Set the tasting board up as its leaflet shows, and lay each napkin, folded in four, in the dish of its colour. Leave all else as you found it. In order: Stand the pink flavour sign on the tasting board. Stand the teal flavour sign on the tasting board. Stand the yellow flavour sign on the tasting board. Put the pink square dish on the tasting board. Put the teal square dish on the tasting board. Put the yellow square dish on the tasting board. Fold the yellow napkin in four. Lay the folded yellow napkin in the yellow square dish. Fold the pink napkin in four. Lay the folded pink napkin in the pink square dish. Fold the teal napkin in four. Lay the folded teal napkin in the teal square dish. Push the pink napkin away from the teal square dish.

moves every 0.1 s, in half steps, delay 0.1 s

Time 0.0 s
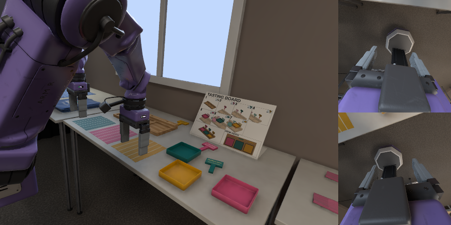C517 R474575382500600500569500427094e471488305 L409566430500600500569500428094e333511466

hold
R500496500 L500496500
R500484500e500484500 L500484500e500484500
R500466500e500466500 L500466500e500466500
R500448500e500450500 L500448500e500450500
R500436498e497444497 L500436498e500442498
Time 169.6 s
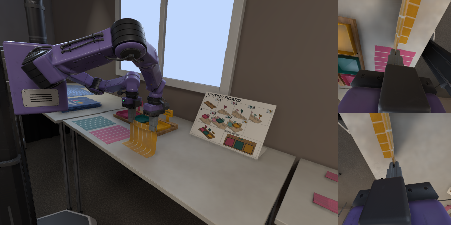C517 R485590458500600500567500575002e469494386 L453592486500600500434500425002e390556537

R522538528 L523534530
R524538528 L523534532
R522536528 L523534532
R523534524 L522534528
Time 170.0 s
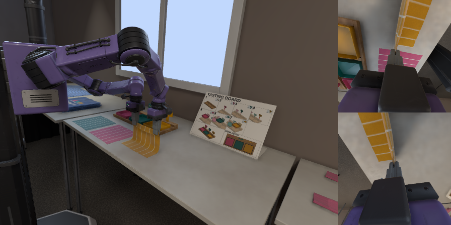C517 R489597463500600500566500575002e471498392 L457598491500600500434499425002e389558537

R521532522 L521530524
R521528520 L519526521
R516524519 L514522519
R513516514 L511516514
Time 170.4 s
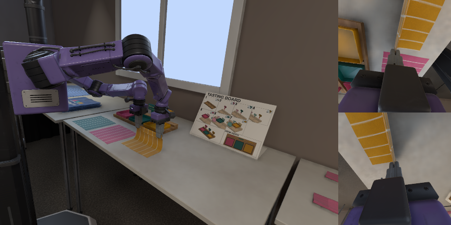C517 R493603466500600500567500575002e472502398 L461603496500600500434500425002e388560536

R510510510 L508512509
hold
hold
hold
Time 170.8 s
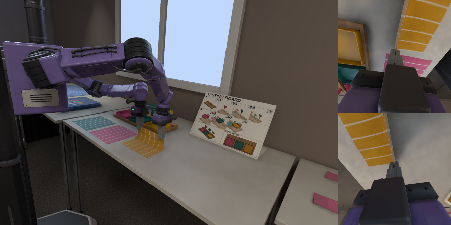C517 R494604468500600500567500575002e473504401 L462605497500600500434500425002e388560535

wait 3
R500502498 L498500500
R497504497 L497502497
R494506493 L492506493
R492508490 L489510488
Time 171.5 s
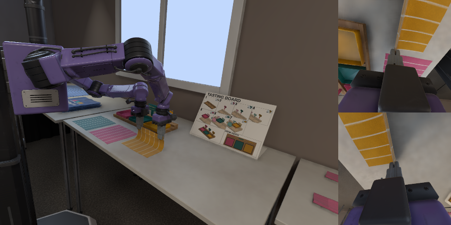C517 R494605468500600500566500575002e473504401 L462605497500600500434500425002e388560535

R489512486 L486514484
R488516482 L486516481
R486518481 L483518477
R486518481e503508485 L482520475
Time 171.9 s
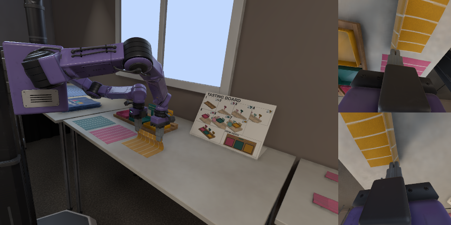C517 R492607465500600500566500575002e473504399 L460608494500600500434500425002e387562535

R483520479 L480520476
R485522477 L481520477
R482522475 L480518476
R483522477 L482518475
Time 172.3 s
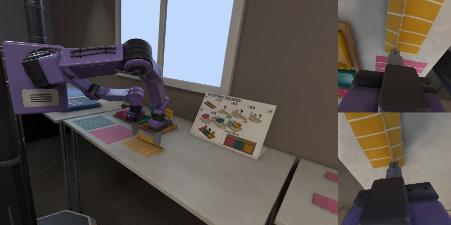C517 R489611462500600500566500575002e473505397 L457611490500600500434500425002e385564534

R483522479 L483520477
R484522481 L483522477
R484520481 L483522479
R484516481 L485520479
